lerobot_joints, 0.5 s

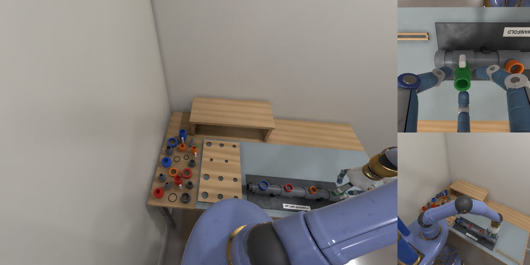R joints 71 45 20 96 -21 42 -101, 333 -418 131, 1 -1 -100, 50 86 0, 42, tips 0 -29 146, 25 15 147, -25 15 146. Torso joints 584. Base. Camera 15 158 841, 61 6 -79, 10 -100 0
{"j1.pos": 71.2, "j2.pos": 45.1, "j3.pos": 19.9, "j4.pos": 96.0, "j5.pos": -21.1, "j6.pos": 41.9, "j7.pos": -100.8, "grip.pos": 30, "thumb_x.pos": 0.0, "thumb_y.pos": -28.7, "thumb_z.pos": 146.4, "index_x.pos": 25.2, "index_y.pos": 14.5, "index_z.pos": 146.6, "middle_x.pos": -25.3, "middle_y.pos": 14.6, "middle_z.pos": 146.5, "t1.pos": 583.9, "forward.pos": 0.0, "left.pos": 0.0, "turn_left.pos": 0.0}

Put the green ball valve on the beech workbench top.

{"j1.pos": 71.2, "j2.pos": 45.1, "j3.pos": 19.9, "j4.pos": 96.0, "j5.pos": -21.1, "j6.pos": 41.9, "j7.pos": -100.7, "grip.pos": 4, "thumb_x.pos": 0.0, "thumb_y.pos": -9.7, "thumb_z.pos": 141.1, "index_x.pos": 4.1, "index_y.pos": 2.7, "index_z.pos": 138.9, "middle_x.pos": -4.3, "middle_y.pos": 2.9, "middle_z.pos": 138.8, "t1.pos": 583.9, "forward.pos": 0.1, "left.pos": 0.1, "turn_left.pos": 0.0}
